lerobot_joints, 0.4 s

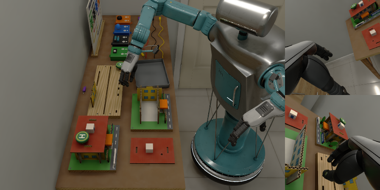R joints 127 48 -105 106 81 -49 30, 615 -152 140, 9 2 -100, 82 57 8, 21, tips 15 29 124, 21 65 126, 4 65 125. L joints 52 92 15 124 99 -98 35, 412 391 292, 0 0 -100, -100 0 0, 96, tips 15 12 123, 21 -106 124, 4 -106 125. Torso joints 130. Base. Camera 915 749 981, -27 -66 -70, -92 38 -1
{"right_j1.pos": 126.7, "right_j2.pos": 47.7, "right_j3.pos": -104.9, "right_j4.pos": 106.3, "right_j5.pos": 80.5, "right_j6.pos": -48.5, "right_j7.pos": 30.2, "right_grip.pos": 22, "right_thumb_x.pos": 15.2, "right_thumb_y.pos": 28.7, "right_thumb_z.pos": 123.9, "right_index_x.pos": 20.8, "right_index_y.pos": 65.1, "right_index_z.pos": 125.6, "right_middle_x.pos": 3.9, "right_middle_y.pos": 65.0, "right_middle_z.pos": 124.9, "left_j1.pos": 51.5, "left_j2.pos": 92.2, "left_j3.pos": 15.3, "left_j4.pos": 124.5, "left_j5.pos": 98.5, "left_j6.pos": -98.5, "left_j7.pos": 35.5, "left_grip.pos": 100, "left_thumb_x.pos": 15.2, "left_thumb_y.pos": 12.0, "left_thumb_z.pos": 123.1, "left_index_x.pos": 21.2, "left_index_y.pos": -105.6, "left_index_z.pos": 124.2, "left_middle_x.pos": 4.1, "left_middle_y.pos": -106.2, "left_middle_z.pos": 125.3, "t1.pos": 130.1, "forward.pos": 0.0, "left.pos": 0.0, "turn_left.pos": 0.0}

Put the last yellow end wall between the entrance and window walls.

{"right_j1.pos": 125.5, "right_j2.pos": 42.7, "right_j3.pos": -105.7, "right_j4.pos": 98.1, "right_j5.pos": 71.7, "right_j6.pos": -53.7, "right_j7.pos": 47.1, "right_grip.pos": 23, "right_thumb_x.pos": 15.4, "right_thumb_y.pos": 28.7, "right_thumb_z.pos": 124.0, "right_index_x.pos": 20.8, "right_index_y.pos": 65.2, "right_index_z.pos": 125.6, "right_middle_x.pos": 3.9, "right_middle_y.pos": 65.0, "right_middle_z.pos": 124.8, "left_j1.pos": 51.6, "left_j2.pos": 92.1, "left_j3.pos": 15.2, "left_j4.pos": 124.4, "left_j5.pos": 98.5, "left_j6.pos": -98.6, "left_j7.pos": 35.4, "left_grip.pos": 100, "left_thumb_x.pos": 15.1, "left_thumb_y.pos": 12.0, "left_thumb_z.pos": 123.1, "left_index_x.pos": 21.2, "left_index_y.pos": -105.7, "left_index_z.pos": 124.2, "left_middle_x.pos": 4.1, "left_middle_y.pos": -106.2, "left_middle_z.pos": 125.3, "t1.pos": 130.2, "forward.pos": 0.0, "left.pos": -0.1, "turn_left.pos": 0.0}
